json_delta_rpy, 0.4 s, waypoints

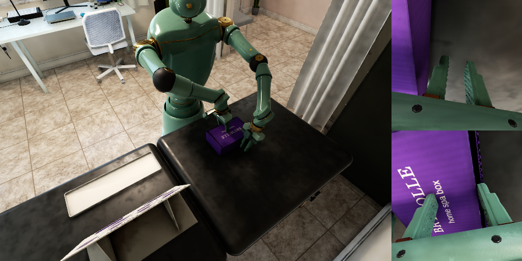R 492 -18 746, 5 17 -98, -100 2 -5, 55. L 640 7 706, 0 -38 -93, 100 -2 1, 22. Base. Camera 1070 -554 1578, -57 35 -74, 54 84 -2

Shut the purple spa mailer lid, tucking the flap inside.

{"right": {"position": {"x": -0.9, "y": 0.8, "z": -7.7}, "rotation": {"roll": 0.5, "pitch": 5.8, "yaw": 0.0}}, "left": {"position": {"x": 0.1, "y": 0.0, "z": -0.3}}}
